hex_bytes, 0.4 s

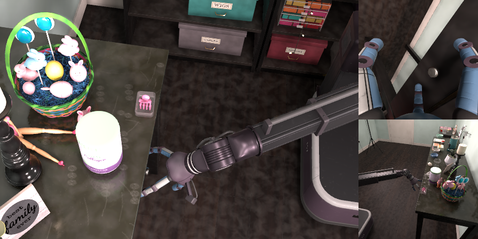R -11 1270 592, -64 76 9, -76 -65 11, 140, tips 0 -78 147, 68 39 147, -67 39 147. Camera 1286, 4 85 53, 100 -4 0

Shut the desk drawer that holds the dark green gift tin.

80181B8168008008000138008008008008008007EA7F87FF
